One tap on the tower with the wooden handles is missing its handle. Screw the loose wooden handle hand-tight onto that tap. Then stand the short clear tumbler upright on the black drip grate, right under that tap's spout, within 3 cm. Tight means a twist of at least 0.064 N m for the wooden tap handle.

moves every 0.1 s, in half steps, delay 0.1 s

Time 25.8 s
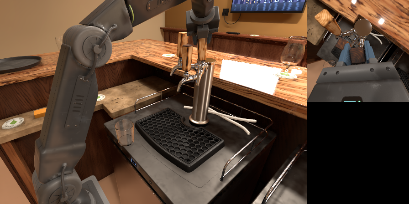C529 R540527413521572566598487482034

R502502502500516500500
R504502501500526500500
R506502501500540502500
R508502501500556502500
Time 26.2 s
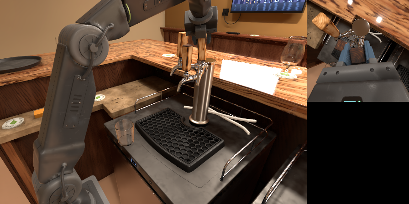C529 R541527413529572563595487471034

R510502500498568500500
R512502498500578500500
R512502496500582500500
R511502494500584500500
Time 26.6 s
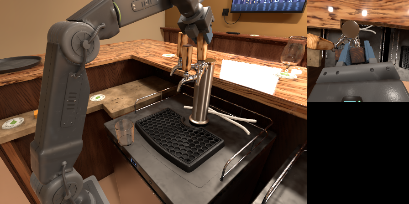C529 R543527413554573542571488431034

R509502494500582500500
R509502492500578500500
R505502493500572500500
R503502493500560498500
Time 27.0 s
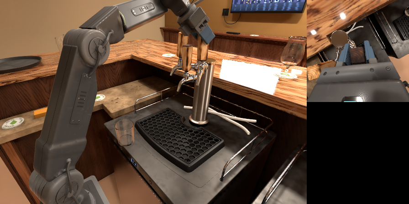C529 R546527411568573500513488402034

R501500496500544498500
R500500498500530500518
R500502498500518500500
hold
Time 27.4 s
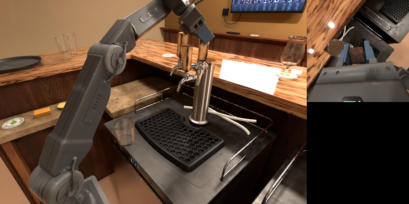C529 R546527409566573481486488402034

hold
R500498500
hold
R500500500
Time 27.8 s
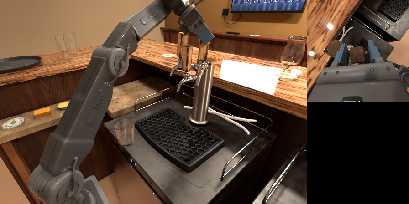C529 R546527409566573479483488402052

hold
hold
R500500502500492500500
R501498504502478500500
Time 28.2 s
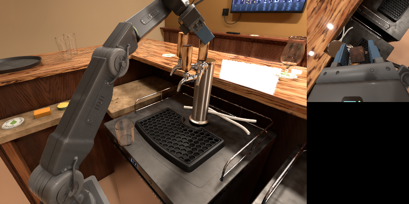C529 R546527409566573479483488402052

R501496506502456500500
R501496508502436502500
R498498511504418501500
R496498513507404503500
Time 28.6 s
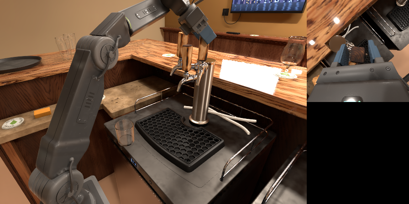C529 R547527411568573500512489401052

R494498513509402505500
R492500511509408507500
R489502510507414507500
R489500508505418507500
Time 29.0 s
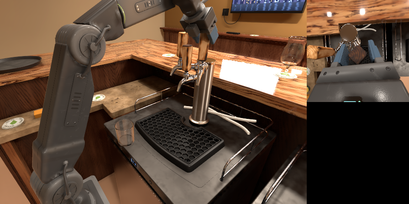C529 R545527413549574547573495431052

R491502506503430508480
R492502503503450506500
R494502501503468504500
R496502501500484502500
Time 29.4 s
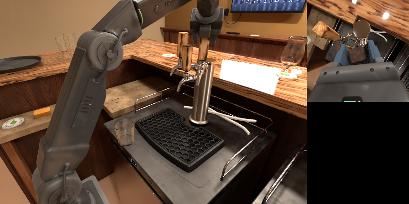C529 R543527414517573566597501475052

hold
R500500500500502500500
R502500500500508500500
R502500500500516500500
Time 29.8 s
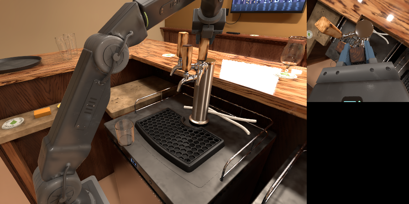C529 R543527414512573567598502480034

R506500499500530500500
R508500497500544500500
R511500494500558500500
R513500492500570500500
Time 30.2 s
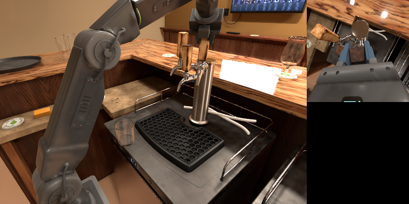C529 R544527414526573563592501461034

R513500490500580500500
R512500486500584500500
R510500484500584500500
R506500485500582500500
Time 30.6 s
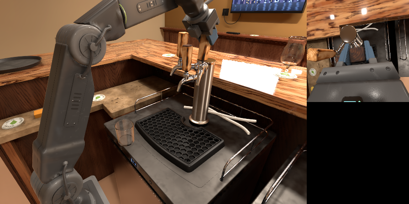C529 R547527412555573540558501418034

R504500485500578500500
R502500486502570500500
R498500488502558500500
R499500492500542500500
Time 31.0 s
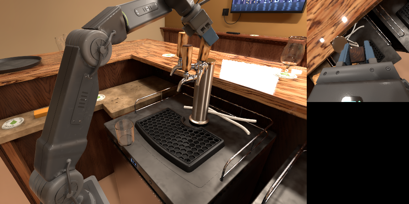C529 R548527408568573501500502400034

R497500496500526500518
R498500498500514500500
R498500500500506500500
hold
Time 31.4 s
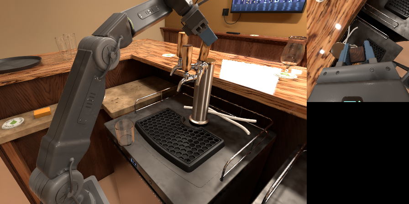C529 R548527407567573490483501401038

hold
hold
hold
hold
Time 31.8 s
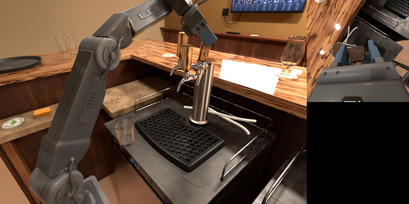C529 R548527407567573489482501402052

R500500502502492500500
R501498504504478499500
R501496504504458499500
R499498508506438501500
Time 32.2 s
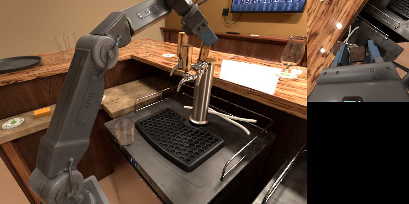C529 R548527407568573498494503400052

R498498511509424503500
R496498511509416503500
R492498511507410503500
R491498509505410503500
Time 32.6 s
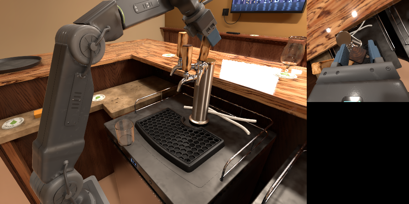C529 R548527409559573533541508409052

R489500508505410503500
R489502508502416502500
R489502506502426502480
R490504504500442502500
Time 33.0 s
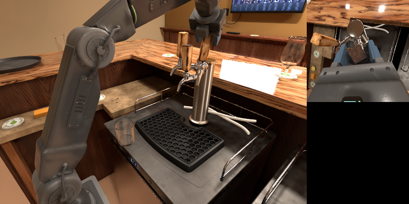C529 R546527411525573564587512452052

R494504501500462500500
R498502500500480500500
R500500500500492500500
R500500500500500500500
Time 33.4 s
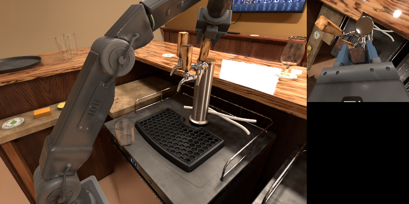C529 R544527411504572569598512482035

R500502500500506500500
R502502498500514500500
R502502498500524500500
R503502495500540500500
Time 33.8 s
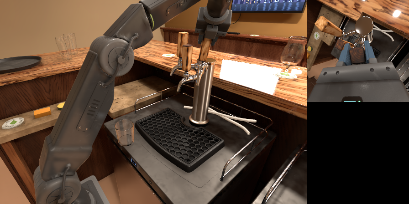C529 R545527411507572569597512477034

R503502495500554500500
R505502493498568502500
R505502491498576502500
R502502489500582500500
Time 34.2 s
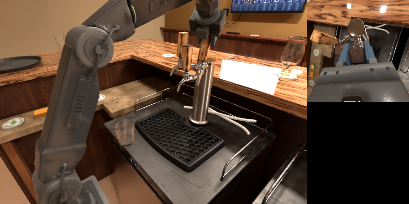C529 R546527410532573561581512443034

R500502488500584500500
R498502488500582500500
R496502490500578500500
R495500493500572500500
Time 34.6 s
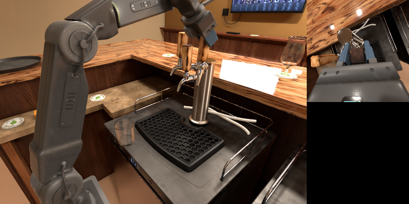C529 R546527407561573532534512407034

R495500495500562500500
R495500497502546500500
R496500499502530500518
R496500501500516500500
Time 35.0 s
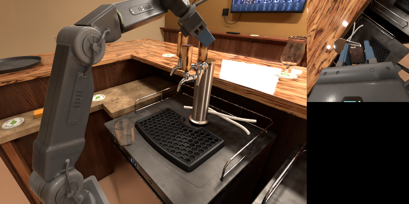C529 R545527406569572502490512401034

R498500500500508500500
hold
R500500500
hold
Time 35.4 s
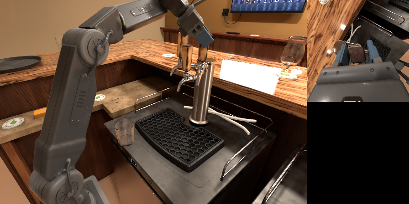C529 R545527405569572496482512402052

hold
hold
hold
R500500500500490500500
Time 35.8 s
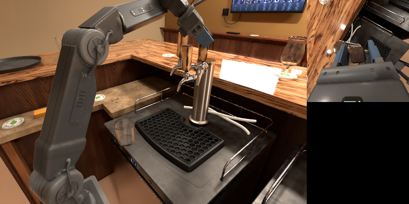C529 R545527406569572496482512402052

R500498502500478500500
R501496506498458498500
R499498508498438498500
R497498509497424496500
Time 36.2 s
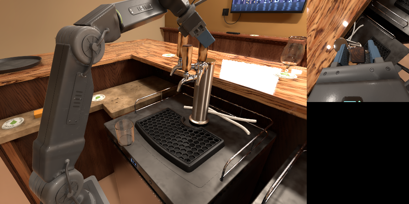C529 R545527406569572508499511401052

R495496509495418495500
R493498509495414495500
R493500509495414493500
R493500507494414491500
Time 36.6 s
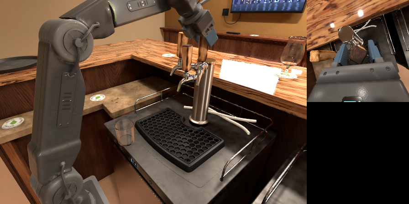C529 R544527408555571543555508417052

R491500508496418490500
R491502506498424490480
R492504503499440492500
R494502503499458494500
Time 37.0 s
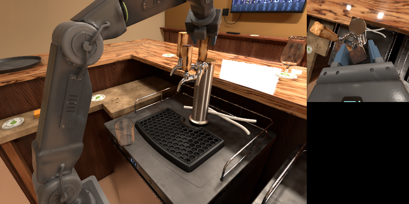C529 R542527409523570568594500467052

R496500501500478498500
R498500500500490500500
R500502500500498500500
R500502500500504500500
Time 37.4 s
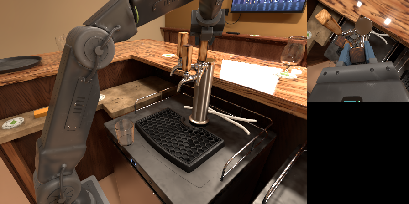C529 R542527410514569571598499482034

R500502500500512500500
R500502502500520500500
R502502502500534500500
R502502500500548500500
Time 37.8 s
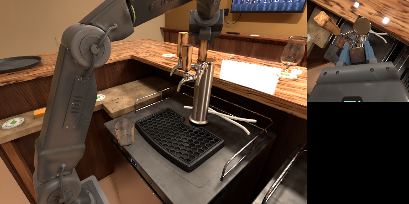C529 R542527410520569569596498474034

R504502499498560502500
R504502499500568502500
R504502497500574500500
R502502498500576500500
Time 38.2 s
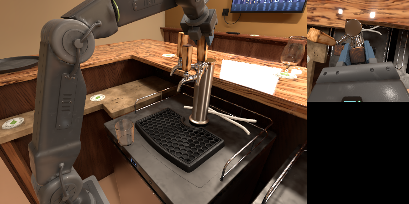C529 R543527409550570551573498431034

R502502498500576500500
R502502498502574500500
R502502498502566500500
R500502500500558500500
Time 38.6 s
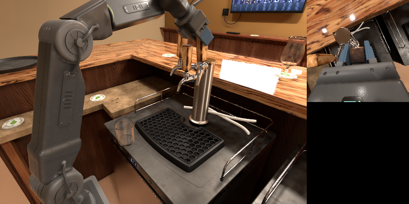C529 R543527409569569522532498405034

R500502500500544502500
R498502500500532502500
R498502500500518500500
R498502500500508500500
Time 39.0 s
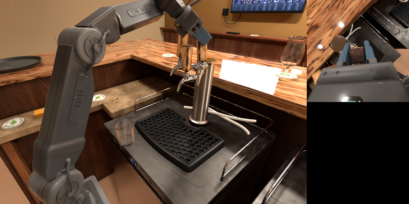C529 R543527408572569497498498400034

hold
hold
R498502500500508502500
R498502500500514502500
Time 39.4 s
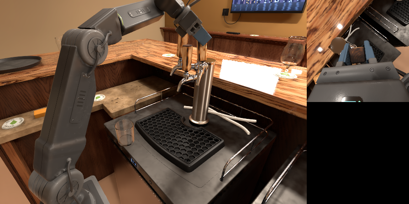C529 R543527408572569495494498400034

R498502500500522500500
R498502500500526500500
R498502500500524502500
R498502500500518502500
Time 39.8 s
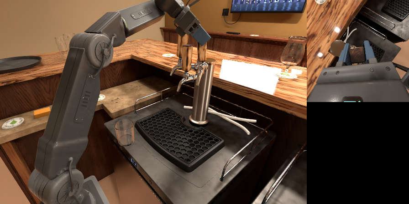C529 R543527408571569484480498402034

hold
R498502502500506500500
hold
R498502502500504500508
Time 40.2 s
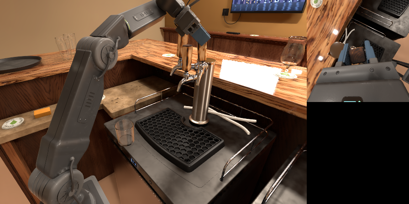C529 R543527408569569480474498404036

hold
R500500500500500500500
hold
hold
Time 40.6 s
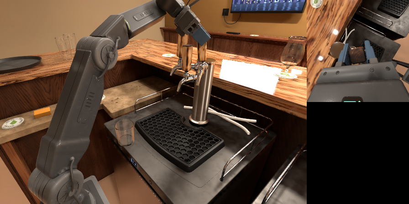C529 R543527408569569480474498403036

hold
R500500500500500500500
hold
hold
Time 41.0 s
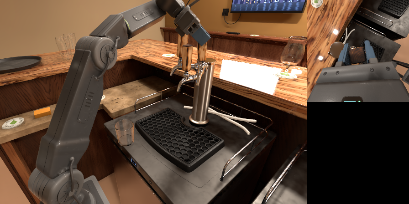C529 R543527408570569480475498403036

hold
R500500500500500500528
hold
hold
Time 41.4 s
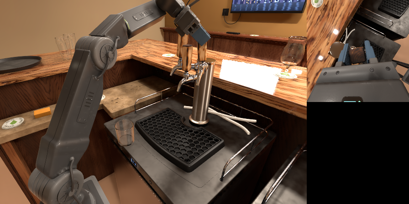C529 R543527408570569481475498403036

hold
hold
hold
hold
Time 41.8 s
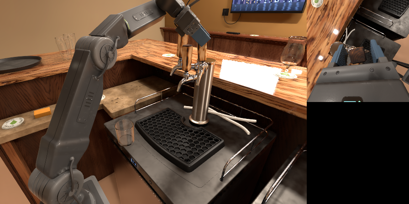C529 R543527408570569481475498403064

R498498500
R492496503500498500500
R481484507500494500500
R465466510500490500530
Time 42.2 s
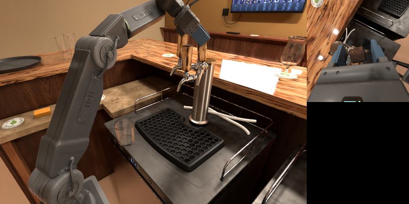C529 R542526408570569481476498403064

R451456508500490502500
R440458508500490502500
R438470502500482502500
R436490494501472504500
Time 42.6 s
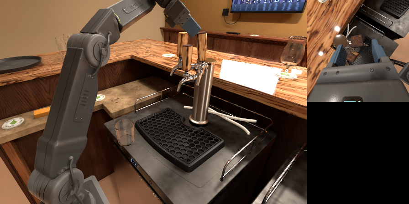C529 R533519410570570486482498402073

R435506486501466506500
R433514485501464506500
R432516483501462506500
R433514485501462506500
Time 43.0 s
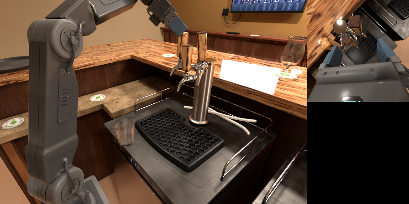C529 R519519408569572503506499400094

R435516484499462506500
R437522484499462506500
R443534483499462506500
R448548482497462505500
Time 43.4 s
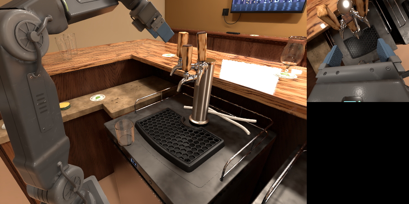C529 R505522405563574522534499406094

R455558483495462505500
R459562482495462505500
R461564482497462505500
R461564482496462503500
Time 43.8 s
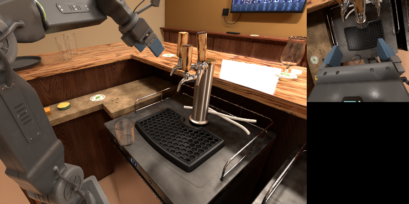C529 R495534401552577536559498419094

R459564482494462503500
R458564480494462503500
R458564480494462503500
R458564480495462505500
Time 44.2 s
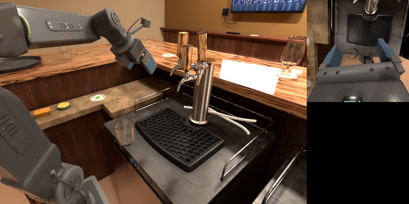C529 R486548397539579547579497439094

R458566480495462505500
R460564480494462503500
R460564480494462503500
R458564478496462503500
